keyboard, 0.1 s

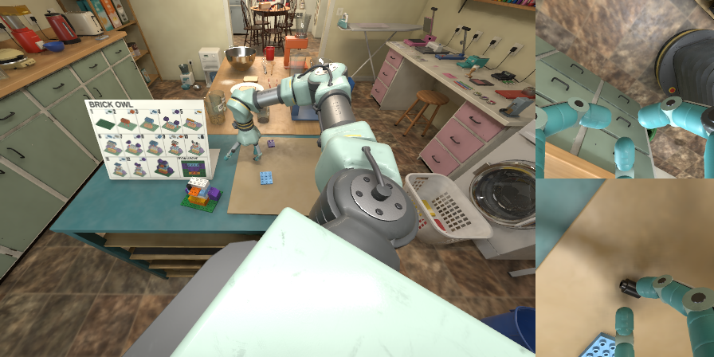R -60 533 574, 12 99 3, 97 -12 20, 90, tips 0 -117 123, 18 10 146, -18 10 147. L -522 339 -223, 0 100 0, 41 0 91, 27, tips 0 22 133, 18 -11 133, -18 -10 133. Base. Head -54 50. Camera 1432, 0 77 64, 100 0 0

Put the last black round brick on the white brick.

R> a1 f3 L> x1
